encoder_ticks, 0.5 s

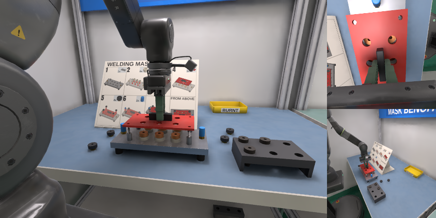R joints 0 29 105 0 46 83, 449 -66 107, 0 0 -100, -99 -11 0, 14. Torso joints 477. Base. Camera -9 -212 265, 92 28 -28, 28 -96 -2
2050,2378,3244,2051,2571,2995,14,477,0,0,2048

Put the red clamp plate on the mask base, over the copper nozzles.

2051,2393,3250,2051,2551,2999,0,477,0,0,2048
